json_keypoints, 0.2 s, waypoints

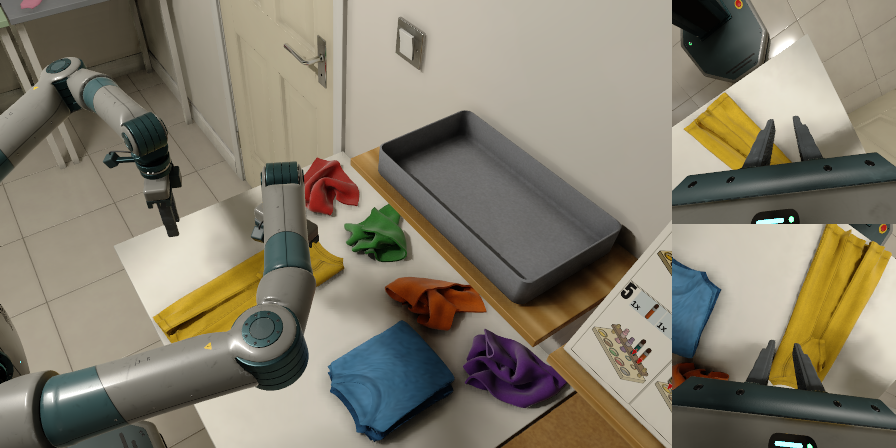R 658 -90 127, 0 1 -100, -34 94 1, 33. L 496 161 138, 1 0 -100, 40 92 0, 34. Base. Camera 310 -815 1115, 37 58 -73, 84 -54 0
{"right": {"points": [657.9, -91.1, 247.2, 666.8, -114.8, 126.9, 649.0, -64.8, 127.5]}, "left": {"points": [494.0, 161.0, 257.6, 506.4, 185.4, 137.7, 485.0, 136.0, 137.5]}, "base": [0.0, 0.0, 0.000]}

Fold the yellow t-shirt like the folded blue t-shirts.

{"right": {"points": [658.1, -91.5, 246.2, 665.0, -115.4, 125.8, 652.9, -63.7, 126.6]}, "left": {"points": [502.6, 160.4, 256.6, 519.0, 184.4, 137.1, 493.8, 136.8, 136.2]}}
